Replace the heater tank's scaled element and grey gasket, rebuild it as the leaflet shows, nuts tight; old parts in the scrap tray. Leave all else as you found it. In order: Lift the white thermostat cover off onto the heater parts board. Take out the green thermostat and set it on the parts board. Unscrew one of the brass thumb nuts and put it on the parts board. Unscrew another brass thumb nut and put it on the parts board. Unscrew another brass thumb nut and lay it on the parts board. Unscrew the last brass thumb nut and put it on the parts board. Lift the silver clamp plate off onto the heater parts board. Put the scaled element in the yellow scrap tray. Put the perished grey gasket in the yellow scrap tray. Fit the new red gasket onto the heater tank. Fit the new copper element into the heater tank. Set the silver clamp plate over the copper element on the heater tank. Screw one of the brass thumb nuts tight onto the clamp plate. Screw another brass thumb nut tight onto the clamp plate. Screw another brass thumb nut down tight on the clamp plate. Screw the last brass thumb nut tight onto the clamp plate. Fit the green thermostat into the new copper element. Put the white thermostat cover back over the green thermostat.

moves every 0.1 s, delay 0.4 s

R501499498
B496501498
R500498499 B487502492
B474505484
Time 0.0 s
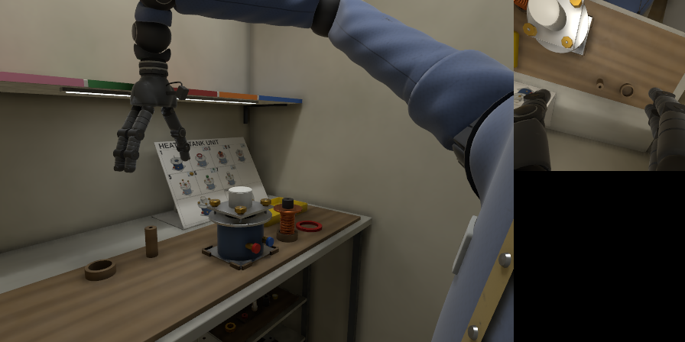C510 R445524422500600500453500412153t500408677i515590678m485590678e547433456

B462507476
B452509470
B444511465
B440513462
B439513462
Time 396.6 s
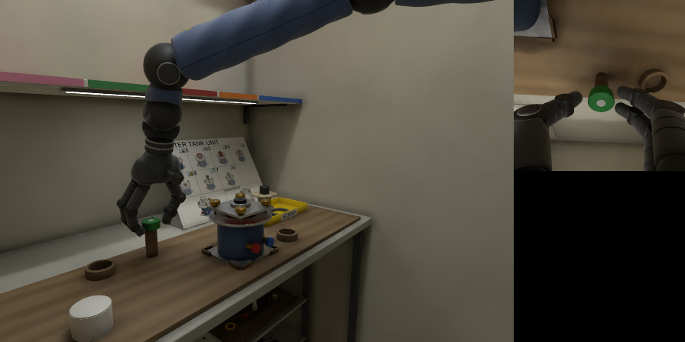C510 R439562425481596518432500427055t500461677i515537678m485538678e555435404

Rt500505500i500496500m500495500
Rt500505500i500496500m500495500
Rt500505500i500496500m500495500
Rt500501500i500500501m500499500
Rt500505498i500497499m500496499
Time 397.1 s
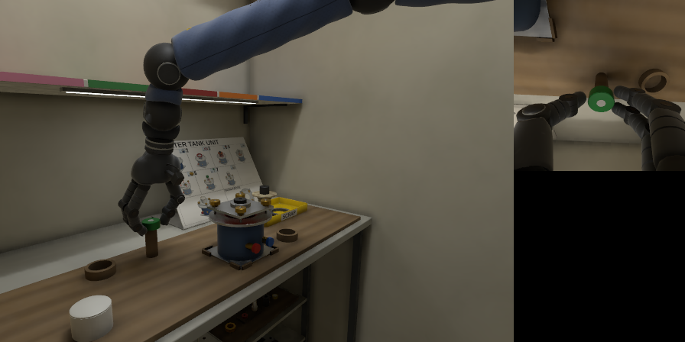C510 R439562425481596518432500427041t500468677i515532678m485531678e555435404

Rt500510496i500493498m500492497
Rt500515495i500490497m500489497
Rm500489497
Ri500490497
R501497498m500489497
R501491498
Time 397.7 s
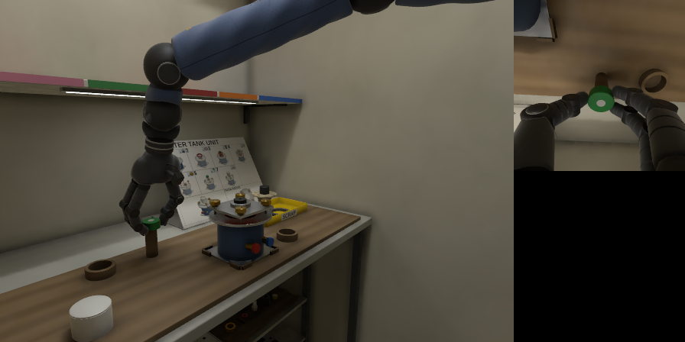C510 R439562425481596518432500427034t500472676i515529678m485528678e555435404

R500484499
R500475499
R500467498e501483496
R500460498e501479495
R500455498e503478495
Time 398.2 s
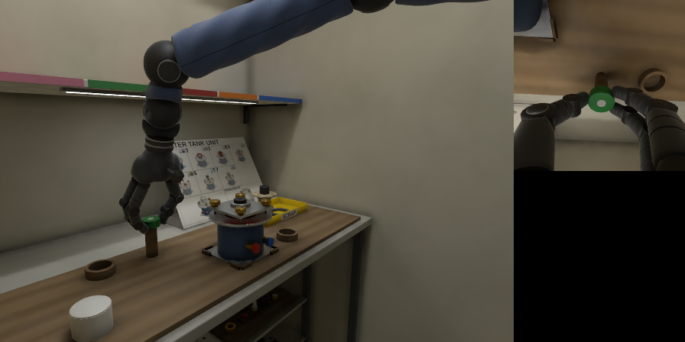C510 R439560425481596518432500427033t500473676i515529678m485527678e556434404

R502452499e504477495
R505449499e508475496
R513449500e514474500
R524455501e522474505
R537471503
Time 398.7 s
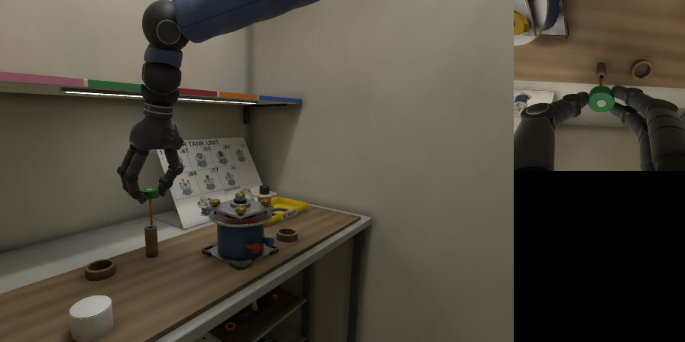C510 R439541425481596518432500427033t500473676i515529678m485527678e559423403

R547487504
R552496505
R553499504e544494522
R552499504e543494519
R551499503e542497518
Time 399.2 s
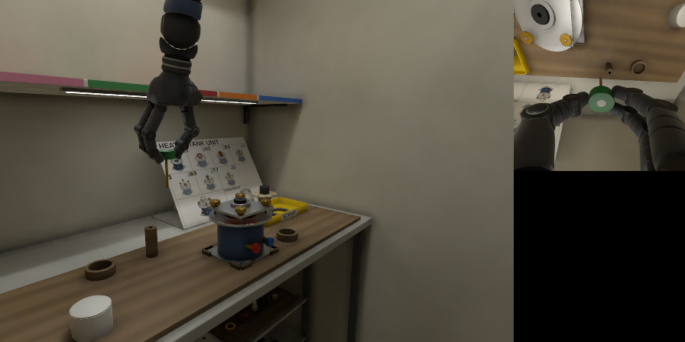C510 R452520426480596519432500427033t500473676i515529678m485527678e571407406

R548500503e541499516
R542502503e535501513
R531507503
R519510501
R509509499
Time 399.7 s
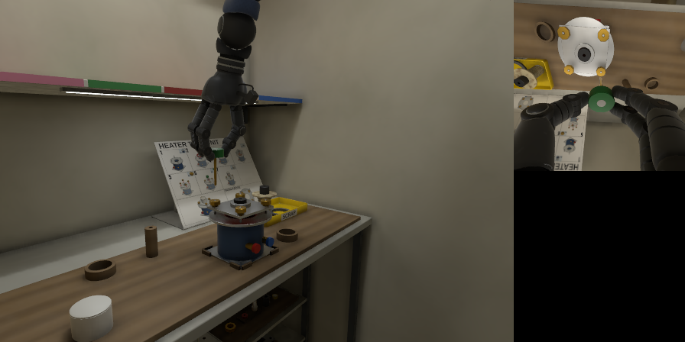C510 R480520429480596519432500427033t500473676i515528678m485527678e597402417

R503504498
R501500498
hold
hold
hold
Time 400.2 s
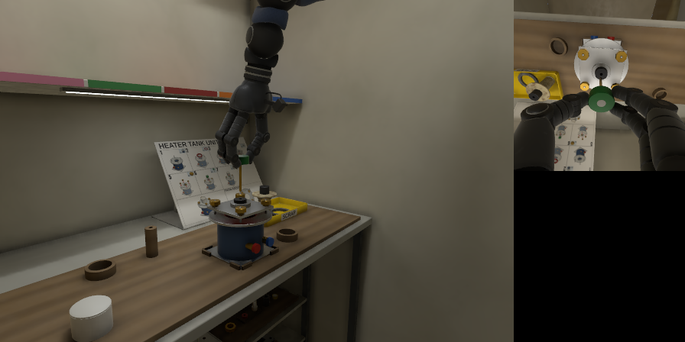C510 R492524430481596518432500427033t500473676i515528678m485527678e610404422

R499503499
R499508499499500501500
R500509499
R501509499
R500512498
